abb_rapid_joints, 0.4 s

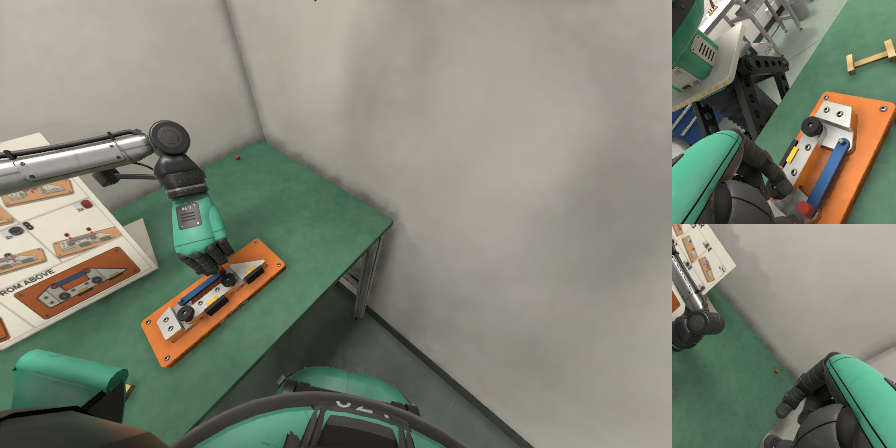R joints 123 2 -76 51 -65 83 163, 498 123 427, 0 0 -100, 26 97 0, 8, tips 15 31 125, 15 63 125, 6 43 74, -10 40 66, -21 39 59. L joints 94 80 -98 117 118 -98 -115, 297 295 71, 0 0 -100, 89 46 0, 8, tips 15 -30 124, 16 -63 126, 6 -44 74, -10 -40 66, -21 -40 59. Torso joints 257. Base. Camera 127 14 454, 61 12 -78, 17 -99 -2
T_ROB_R: MoveAbsJ [122.9,2.2,-75.5,51.4,-65.5,82.6,162.9], vmax, fine, tool0;
T_ROB_R: g_MoveTo 7.5;
T_ROB_R: Set_thumb [14.7,30.8,124.5];
T_ROB_R: Set_index [15.4,63.2,125.5];
T_ROB_R: Set_middle [6.5,43.5,74.1];
T_ROB_R: Set_ring [-10.1,40.4,66.1];
T_ROB_R: Set_little [-21.4,38.8,59.3];
T_ROB_L: MoveAbsJ [94.2,79.8,-97.9,117.3,118.2,-97.6,-115.2], vmax, fine, tool0;
T_ROB_L: g_MoveTo 7.8;
T_ROB_L: Set_thumb [14.8,-30.4,124.5];
T_ROB_L: Set_index [15.6,-62.7,125.9];
T_ROB_L: Set_middle [6.4,-43.8,74.3];
T_ROB_L: Set_ring [-9.5,-39.9,65.9];
T_ROB_L: Set_little [-21.0,-39.5,59.3];
Set_torso [256.7];
Set_base [0.0,0.0,0.0];

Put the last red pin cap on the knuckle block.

T_ROB_R: MoveAbsJ [122.9,2.1,-75.5,51.3,-65.5,82.6,162.9], vmax, fine, tool0;
T_ROB_R: g_MoveTo 7.1;
T_ROB_R: Set_thumb [14.6,30.8,124.5];
T_ROB_R: Set_index [15.3,63.1,125.4];
T_ROB_R: Set_middle [6.4,43.4,74.1];
T_ROB_R: Set_ring [-10.2,40.6,65.4];
T_ROB_R: Set_little [-21.2,38.8,59.3];
T_ROB_L: MoveAbsJ [93.9,80.0,-97.3,113.6,119.7,-96.0,-113.1], vmax, fine, tool0;
T_ROB_L: g_MoveTo 9.1;
T_ROB_L: Set_thumb [14.6,-29.9,124.3];
T_ROB_L: Set_index [15.1,-63.2,125.9];
T_ROB_L: Set_middle [6.3,-43.8,74.6];
T_ROB_L: Set_little [-20.7,-39.4,59.4];
Set_base [0.0,0.2,0.0];
